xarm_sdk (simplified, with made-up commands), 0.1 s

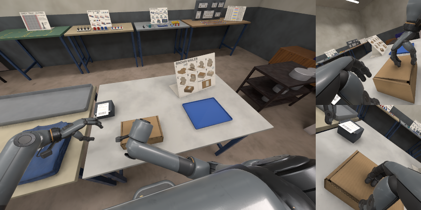R 403 23 907, -11 8 -99, 99 -1 -11, 42, tips 17 20 123, 26 77 125, 6 80 124, -16 81 121. L 452 231 956, 1 -50 -87, -68 63 -37, 53, tips 17 -11 124, 27 -81 125, 6 -81 124, -16 -81 121. Base. Head -14 49. Camera 126 -18 1460, 64 -16 -75, -25 -97 0
right.set_servo_cartesian([403.5, 23.2, 906.7, -173.4, -4.3, 88.7])
right.set_gripper_position(370)
right.move_thumb(17.1, 20.4, 123.5)
right.move_index(26.3, 76.9, 124.6)
right.move_middle(5.6, 80.5, 124.3)
right.move_ring(-15.7, 81.2, 121.0)
left.set_servo_cartesian([451.8, 230.7, 956.1, -156.8, -19.6, -140.9])
left.set_gripper_position(467)
left.move_thumb(16.7, -11.5, 123.7)
left.move_index(26.6, -80.5, 124.6)
left.move_middle(5.6, -81.0, 124.4)
left.move_ring(-15.7, -81.1, 120.9)
base.move(0.0, 0.0, 0.0)
head.move(-14.4, 48.8)

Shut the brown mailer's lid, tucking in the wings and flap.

right.set_servo_cartesian([402.7, 22.7, 895.7, -169.6, -4.4, 88.2])
right.set_gripper_position(460)
right.move_thumb(17.1, 13.0, 123.4)
right.move_index(26.3, 81.1, 124.6)
right.move_middle(5.6, 81.1, 124.8)
right.move_ring(-15.7, 80.2, 121.0)
left.set_servo_cartesian([445.1, 250.1, 961.3, -164.4, -19.8, -136.7])
left.set_gripper_position(463)
left.move_thumb(16.7, -11.8, 123.8)
left.move_index(26.4, -80.7, 124.6)
left.move_middle(5.6, -80.7, 124.4)
left.move_ring(-15.9, -80.8, 121.0)
